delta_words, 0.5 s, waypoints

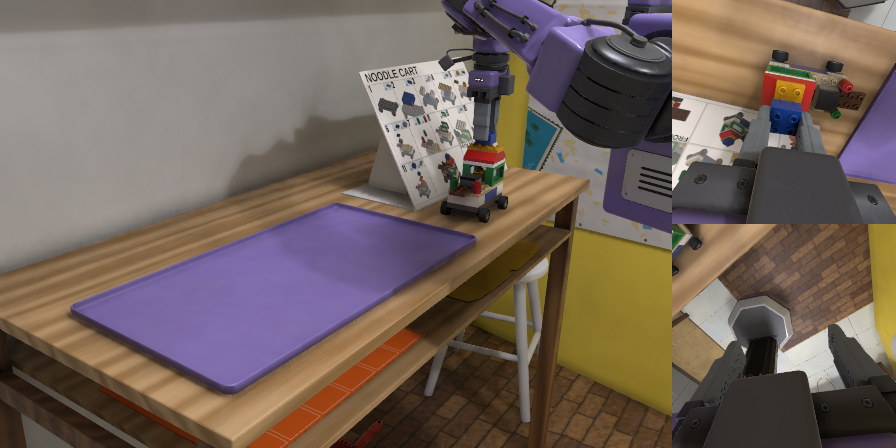R 574 121 1255, 0 100 0, 87 0 49, 94. L 296 268 1298, 0 100 0, -56 0 -83, 30. Camera 424, 0 34 94, 100 0 0

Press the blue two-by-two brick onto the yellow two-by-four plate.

L right 1 down 5 near 3 tipaway 0 close 30
